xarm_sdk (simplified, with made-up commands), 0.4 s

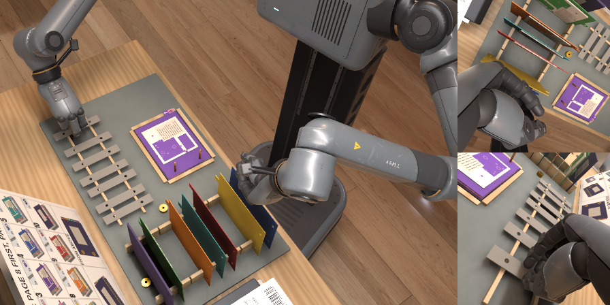R 498 -374 38, 0 0 -100, 30 95 0, 6, tips 17 37 122, 24 58 124, 6 61 124, -14 43 58. L 432 85 257, -50 -79 -36, -34 -20 92, 5, tips 17 -36 124, 24 -58 124, 6 -58 124, -14 -58 121. Camera 903 357 1091, -47 -31 -83, -63 77 6
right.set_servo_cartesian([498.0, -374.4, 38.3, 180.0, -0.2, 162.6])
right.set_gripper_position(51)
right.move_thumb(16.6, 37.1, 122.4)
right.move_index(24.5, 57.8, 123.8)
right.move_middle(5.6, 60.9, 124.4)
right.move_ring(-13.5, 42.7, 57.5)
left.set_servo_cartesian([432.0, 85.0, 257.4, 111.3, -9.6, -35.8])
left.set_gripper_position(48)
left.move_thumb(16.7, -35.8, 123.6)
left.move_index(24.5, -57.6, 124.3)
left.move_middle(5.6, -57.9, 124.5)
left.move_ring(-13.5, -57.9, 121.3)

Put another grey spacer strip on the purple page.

right.set_servo_cartesian([498.1, -374.4, 41.2, 180.0, -0.2, 162.6])
right.set_gripper_position(1)
right.move_thumb(18.7, 50.1, 117.4)
right.move_index(24.5, 52.8, 122.0)
right.move_middle(5.6, 54.6, 121.2)
right.move_ring(-13.4, 42.8, 57.9)
left.set_servo_cartesian([432.0, 85.0, 257.3, 111.3, -9.6, -35.8])
left.move_thumb(17.3, -36.4, 123.2)
left.move_index(24.3, -57.0, 124.5)
left.move_middle(5.6, -58.0, 124.5)
left.move_ring(-13.9, -57.8, 121.3)
